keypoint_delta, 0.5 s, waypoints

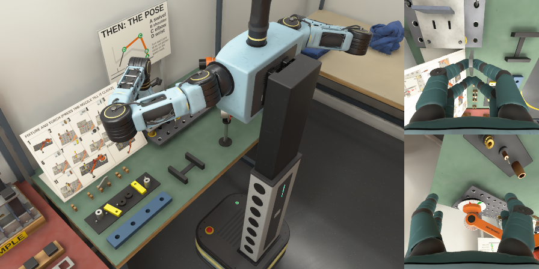R 310 945 1478, -50 87 6, -12 0 -99, 112, tips 19 -66 131, 19 66 131, -19 66 131, -19 -66 131. L -226 931 1060, 0 100 0, 74 0 -67, 0, tips 19 7 130, 19 -8 130, -19 -4 130, -19 6 130. Base. Camera 1987, 0 70 71, 100 1 0

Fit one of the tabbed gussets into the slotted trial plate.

R500500500t500500500i500500500m500500500r500500500 L462517613501501502501501501t500477486i500534475m500533475r500467476 B500500500
